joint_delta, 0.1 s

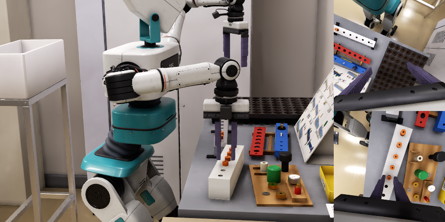R joints 113 66 -105 106 -79 94 -62, 426 -343 95, -1 0 -100, 98 19 0, 30. L joints 6 133 18 113 -41 92 -111, 317 332 262, 0 0 -100, -66 75 0, 128. Torso joints 273. Base. Camera 739 -1769 615, -32 91 -25, 95 32 -3

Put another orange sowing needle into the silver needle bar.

R484505494512482480505500 B500500500
